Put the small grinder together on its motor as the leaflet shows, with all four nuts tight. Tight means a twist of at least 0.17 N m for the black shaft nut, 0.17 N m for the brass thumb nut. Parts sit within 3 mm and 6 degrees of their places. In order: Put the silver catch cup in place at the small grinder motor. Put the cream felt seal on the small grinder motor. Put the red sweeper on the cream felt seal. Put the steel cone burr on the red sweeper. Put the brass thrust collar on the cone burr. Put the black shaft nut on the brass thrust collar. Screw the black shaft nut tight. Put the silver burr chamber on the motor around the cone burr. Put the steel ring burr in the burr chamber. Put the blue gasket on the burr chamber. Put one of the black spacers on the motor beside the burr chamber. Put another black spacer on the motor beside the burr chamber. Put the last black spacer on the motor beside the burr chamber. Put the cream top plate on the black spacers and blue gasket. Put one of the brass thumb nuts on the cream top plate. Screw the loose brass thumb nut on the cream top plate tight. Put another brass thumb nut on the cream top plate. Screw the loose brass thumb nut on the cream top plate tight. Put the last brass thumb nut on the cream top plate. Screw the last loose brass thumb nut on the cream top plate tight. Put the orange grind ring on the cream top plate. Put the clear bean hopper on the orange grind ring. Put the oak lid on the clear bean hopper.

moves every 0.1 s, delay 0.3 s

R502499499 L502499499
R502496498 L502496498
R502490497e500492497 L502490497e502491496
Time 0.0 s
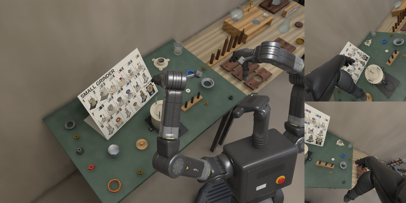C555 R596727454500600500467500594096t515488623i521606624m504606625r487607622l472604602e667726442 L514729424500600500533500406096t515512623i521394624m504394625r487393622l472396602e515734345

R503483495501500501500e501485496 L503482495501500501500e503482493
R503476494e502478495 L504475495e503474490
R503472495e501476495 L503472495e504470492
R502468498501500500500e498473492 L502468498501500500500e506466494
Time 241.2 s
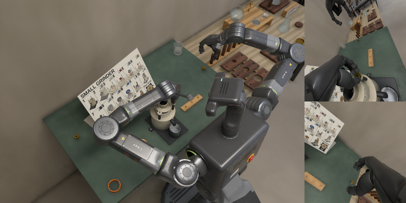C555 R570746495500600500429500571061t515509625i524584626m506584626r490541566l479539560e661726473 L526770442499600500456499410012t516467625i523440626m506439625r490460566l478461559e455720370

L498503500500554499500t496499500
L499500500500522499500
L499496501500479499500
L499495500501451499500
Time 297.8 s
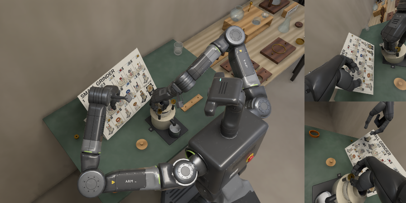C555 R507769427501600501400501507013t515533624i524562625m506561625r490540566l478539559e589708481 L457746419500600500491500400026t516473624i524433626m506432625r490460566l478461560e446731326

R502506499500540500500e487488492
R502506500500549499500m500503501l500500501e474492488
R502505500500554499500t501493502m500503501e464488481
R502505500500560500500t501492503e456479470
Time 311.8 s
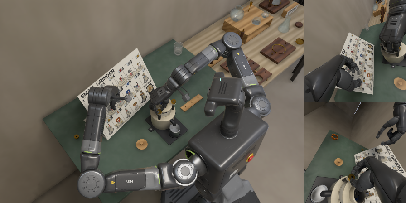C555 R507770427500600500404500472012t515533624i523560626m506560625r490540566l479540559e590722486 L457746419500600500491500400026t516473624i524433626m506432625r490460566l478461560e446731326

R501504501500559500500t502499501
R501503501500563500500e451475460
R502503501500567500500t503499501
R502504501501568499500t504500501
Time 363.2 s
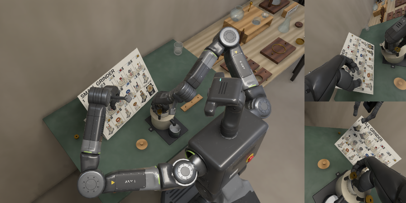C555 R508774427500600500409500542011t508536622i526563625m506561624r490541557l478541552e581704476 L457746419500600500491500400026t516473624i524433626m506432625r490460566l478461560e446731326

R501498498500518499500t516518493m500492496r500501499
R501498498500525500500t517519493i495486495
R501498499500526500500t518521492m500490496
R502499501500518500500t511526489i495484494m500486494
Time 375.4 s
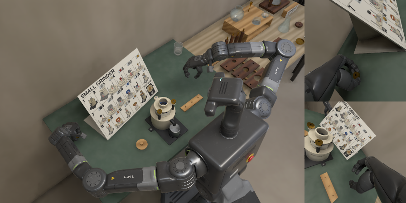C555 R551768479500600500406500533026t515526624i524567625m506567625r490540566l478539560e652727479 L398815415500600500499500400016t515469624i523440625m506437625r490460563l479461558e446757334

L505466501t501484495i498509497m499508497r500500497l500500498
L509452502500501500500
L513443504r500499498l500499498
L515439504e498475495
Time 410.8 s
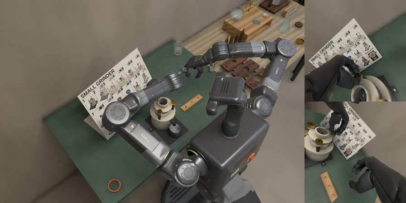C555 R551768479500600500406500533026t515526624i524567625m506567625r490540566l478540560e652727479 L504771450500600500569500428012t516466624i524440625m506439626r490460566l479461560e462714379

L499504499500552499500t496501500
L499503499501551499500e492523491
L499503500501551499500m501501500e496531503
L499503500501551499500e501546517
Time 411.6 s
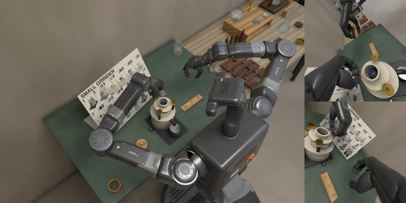C555 R551768479500600500406500534026t515526624i524567625m506567625r490540566l478539560e652727479 L504771450499600500436499423012t516467624i524440625m507440625r490460566l479461560e450735366

L500496500500469500500t496500501
L499496499500447500500e485486468
L499496498501445499500e488480471
L500497499501446499500t501500500
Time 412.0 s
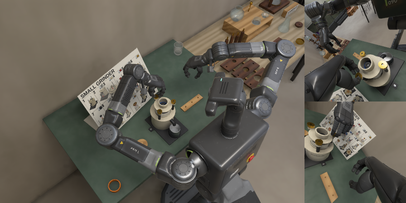C555 R551768479500600500406500533026t515526624i524567625m506567625r490540566l478539560e652728479 L504771450499600500404499471012t516467624i524440625m506440625r490460566l479461560e455744376

L500498499501447499500t503500499
L500499499501446499500e503485503
L500499499501445500500
L500499500500442500500
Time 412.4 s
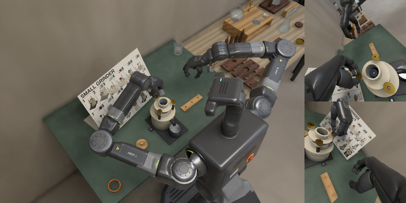C555 R551768479500600500406500533026t515526624i524567625m506567625r490540566l478540560e652728479 L503770450499600499449499414012t512467625i524440625m506440625r490460566l479461560e450737366

L499499499500439500500
L499499499500436500500e528478544
L500499499500434501500e537466546
L500499498499436501500e544448538
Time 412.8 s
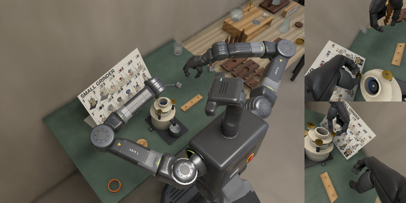C555 R551768479500600500406500533026t515526624i524567625m506567625r490540566l478539560e652728479 L503770450500600500510500400012t515467624i524440625m506440625r490460566l479461560e452731370

L500501498500473501500e529451512
L499504498500520501500
L499506497499554500500
L499504497499565500500
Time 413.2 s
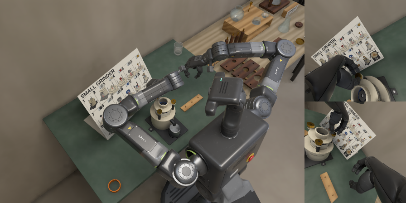C555 R551768479500600500406500533026t515526624i524567625m506567625r490540566l478539560e652727479 L503770450501600500587499450012t515467624i524440625m506440625r490460566l479461560e465718385

L500503498500563500500
L500503499500559500500t496500501
L500503499500554500500t495501501m501501500
L499503499500552500500t494501501
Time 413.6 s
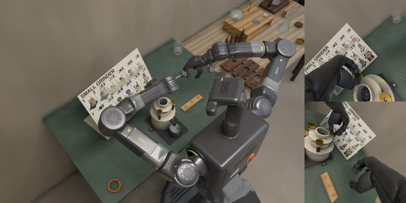C555 R551768479500600500406500533026t515526624i524567625m506567625r490540566l478539560e652727479 L503771450500600500554500416012t518466624i524440625m506439625r490460566l479461560e459715375

L498504499500550499500t493502501
L497504500500551499500t492503501
L497504500500551499500e500545515
L497504500500553500500t491503500e506551526
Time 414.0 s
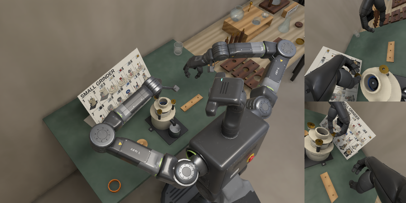C555 R551768479500600500406500534026t515526624i524567625m506567625r490540566l478539560e652728479 L504771450499600500492499400010t519465624i524440625m506440625r490460566l479461560e451725364

L498505500500558499500t492503499
L498505500500560499500t491503499
L499504501500542499500
L500504501500519499500t491503500
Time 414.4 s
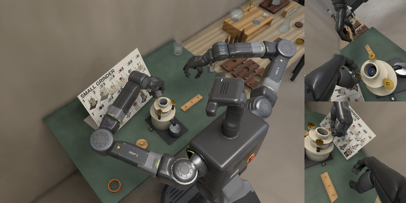C555 R551768479500600500406500533026t515526624i524567625m506567625r490540566l478539560e652727479 L504770450499600500432499427011t517466625i524440625m507440625r490460566l479461560e451739368

L499504500500505499500
Lt494503501
hold
L498501501500490500500t495511501i500494500m499493500
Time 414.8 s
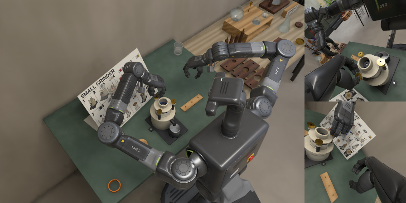C555 R551768479500600500406500533026t515526624i524567625m506567625r490540566l478540560e652727479 L504771450499600500402499482011t514466624i524440625m507440625r490460566l479461560e456744379

L497498500500472500500t496515501i500492500m499491500
L496496499500456500500t497516501e483491467
L498495497500449499500t503506500m500497500e484485466
L500496496501448499500t505498500
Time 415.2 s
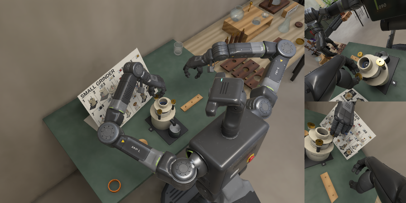C555 R551768479500600500406500533026t515526624i524567625m506567625r490540566l478540560e652727479 L504771449500600500402500483011t513466624i524439625m507440625r490460566l479461560e456744379

L502498497501448499500t505495499
L502498498501448499500
L501499499500448499500
L500502500501458500500
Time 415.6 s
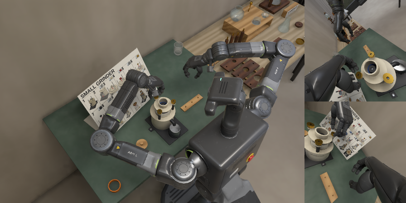C555 R551768479500600500406500533026t515526624i524567625m506567625r490540566l478539560e652728479 L503770449499600499433499426032t512479625i524432625m506432625r490460566l479461560e450739367

L501507499501477500500
L501509499
L500507498
L499504499
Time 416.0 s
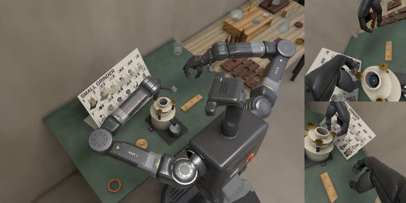C555 R551768479500600500406500534026t515526624i524567625m506567625r490540566l478540560e652728479 L503770449500600499486499401029t515475624i524432625m506432625r490460566l479461560e450732365

hold
hold
hold
L500499498500499500500t500499500i500503500m500503500
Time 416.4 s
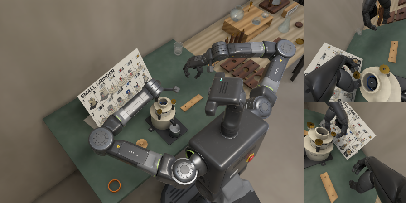C555 R551768479500600500406500533026t515526624i524567625m506567625r490540566l478540560e652728479 L503773449500600500498500400029t515475624i524432625m506432625r490460566l479461560e450733366

Lt500493500i500505500m500505500
L500499498500499500500t500492500
Lt500497500i500505500m500505500
Lt500502500i499501500m500501500
Lt502487496i498508498m500507497r500500499l500500499
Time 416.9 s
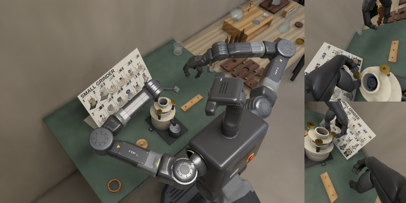C555 R551768479500600500406500533026t515526624i524567625m506567625r490540566l478540560e652728479 L503773449500600500499500400027t515475624i524433625m506433625r490460566l479461560e450733366

Lt503471489i497514494m499514493r500500497l500500497
L500499498500502500500t505462481i497520491m499519490
L500498499500510500500t505464482r500500497l501500497e499501497
L500498499500520500500t505464482i497520492m500519491r500500497l501499498
L500498499500526500500l501499498
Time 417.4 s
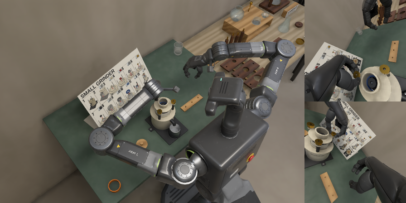C555 R551768479500600500406500533026t515526624i524567625m506567625r490540566l478540560e652728479 L503773449500600500499500400015t515468623i523438625m506438625r490460564l479461558e450733366

L500498499501526499500t503466483i497519493m499517492r500500497l500500498
L501498499501518499500t500468485i497518493m498515493l500500498
L502498498t498472488i497516495m499512495r500499497l500500498
Lt497475490i496514495m501510495l500499498
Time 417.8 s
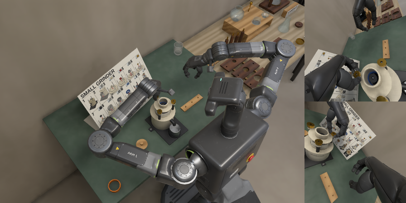C555 R551768479500600500406500533026t515526624i524567625m506567625r490540566l478539560e652727479 L503773449500600500478499402014t518468623i524438625m507439624r490460561l479460555e450735364

Lt496477491i496513496m501510496r500499498l500499498
Lt495480493i497512496m500509496r500499498
L501499499500506500500t495482494i498511497m500507497l500499499
L501499499500515500500t495482494i498510497r499499499e501502503
L501499499500524500500t495483494r499498499
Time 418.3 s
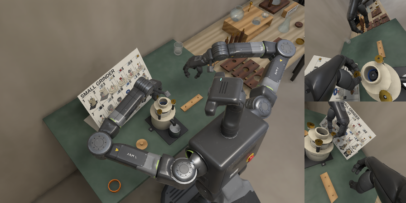C555 R551768479500600500406500533026t515526624i524567625m506567625r490540566l478540560e652727479 L503773449500600500463500407014t519468624i524438625m506439625r490459558l479459552e449737363

L501499499500527500500t494483494
L501499499500522500500t494482493i498510496
L500499498500513500500t494479492i498511496m501509496
L499499499t494478491
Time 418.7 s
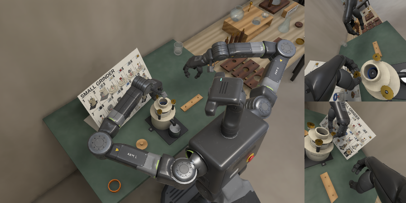C555 R551768479500600500406500534026t515526624i524567625m506567625r490540566l478540560e652728479 L503773449500600500453500412015t518468624i524438626m505439625r490458556l478458551e449738364

Lt494475490i499512496m500511495
Lt494474489i499512495
L499499499500502500500
L499499499500510500500t493475489
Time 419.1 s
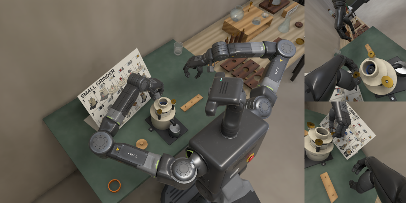C555 R551768479500600500406500534026t515526624i524567625m506567625r490540566l478540560e652728479 L503773449500600500432500426015t518468624i523439625m506438625r490457556l478458551e450740366

L499499499500520501500
L499499500500526500500
L499498500500526500500
L499498500500518500500t492475489m500512495
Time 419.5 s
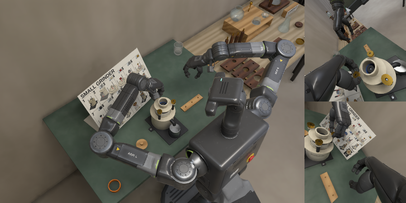C555 R551768479500600500406500533026t515526624i524567625m506567625r490540566l478539560e652728479 L503773449500600500427500432014t518468624i524439625m506438625r490457556l478458551e450741366

hold
Lt490474489
Li497512496m500513494
Lt489474489
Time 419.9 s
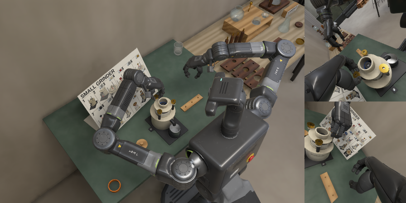C555 R551768479500600500406500533026t515526624i524567625m506567625r490540566l478539560e652728479 L503773449500600500411500455013t519467623i525439624m506438625r490457556l478458551e452744372

Lt494487495i499506498m500507497
Lt500500499i501500500m500501500
Lt500501500i500499500m500499500
L499499500t499501500i500498500m500498500
L499499499500490500500t498501500i499498500m500497500e497494493
L500499499500474500500t498502500i500498500m500497500
L500499498500460500500t498503500i500497500m500497500
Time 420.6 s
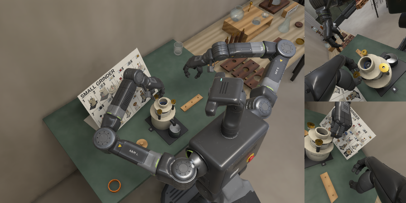C555 R551768479500600500406500533026t515526624i524567625m506567625r490540566l478539560e652728479 L503773449500600500411500455016t521469623i525438625m506438625r490457556l478458551e453744372

L501499497501455500500
L501499497501454500500t499502500i500499500m500498500r500501501l500501501
L501498498501454500500t498502500i499499500r500501502l500500503
L501498499501463500500t497501500i499499500r500502506l500501504e502481500
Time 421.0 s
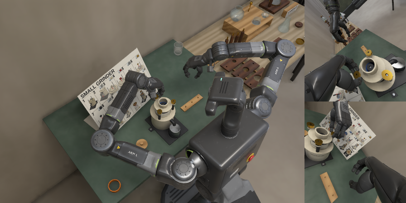C555 R551768479500600500406500533026t515526624i524567625m506567625r490540566l478540560e652727479 L503773450500600499422499437021t520471624i525436625m506434625r490457556l478458551e450741367

L501498500501479500500i499498500m501499500r500501504l501503504
Lt498501500r501503504l501502505
Lr500502503
Lt499501501r500501503
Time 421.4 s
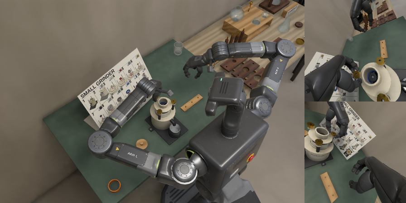C555 R551768479500600500406500534026t515526624i524567625m506567625r490540566l478540560e652727479 L503773449500600500477500403026t518474624i524433625m506432625r490458558l478459554e449734363

Lt499499501i500501501m500503500r500499504l500500502
L500499498499499500500t499493500i500507500m500505500
Lt499495500i500504500
Lt500495500i500506500m500505500
